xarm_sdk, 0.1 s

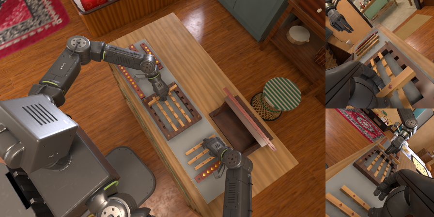R 459 -268 151, 0 1 -100, 18 98 1, 22, tips 13 22 105, 19 56 106, 5 56 105, -8 34 56, -18 33 50. L 493 82 82, 1 0 -100, 9 100 0, 11, tips 12 -26 105, 18 -49 104, 3 -49 104, -8 -34 55, -17 -33 50. Base. Camera 215 -252 1041, 24 27 -93, 74 -68 -1
right.set_servo_cartesian([458.9, -267.6, 150.6, 179.7, 0.0, 169.7])
right.set_gripper_position(231)
right.move_thumb(12.8, 21.7, 105.0)
right.move_index(19.4, 56.4, 105.8)
right.move_middle(5.2, 56.1, 105.1)
right.move_ring(-8.2, 33.8, 55.6)
right.move_little(-18.2, 32.8, 50.1)
left.set_servo_cartesian([492.7, 81.5, 82.1, 180.0, 0.3, 174.5])
left.set_gripper_position(117)
left.move_thumb(12.0, -25.6, 105.1)
left.move_index(18.3, -49.4, 103.8)
left.move_middle(3.3, -49.2, 103.6)
left.move_ring(-8.4, -33.6, 55.4)
left.move_little(-17.4, -32.8, 49.6)
base.move(0.0, 0.0, 0.0)

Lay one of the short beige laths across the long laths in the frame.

right.set_servo_cartesian([458.8, -267.5, 150.7, 179.7, 0.0, 169.7])
right.move_thumb(13.0, 21.8, 105.0)
right.move_middle(4.7, 56.5, 105.3)
right.move_ring(-8.2, 33.9, 55.9)
right.move_little(-17.9, 32.6, 50.7)
left.set_servo_cartesian([491.8, 70.5, 65.5, 180.0, 1.3, 171.2])
left.set_gripper_position(0)
left.move_thumb(11.6, -29.3, 104.2)
left.move_index(18.4, -48.4, 103.5)
left.move_middle(3.5, -47.7, 102.9)
left.move_ring(-8.5, -33.8, 54.8)
left.move_little(-17.9, -32.7, 49.3)
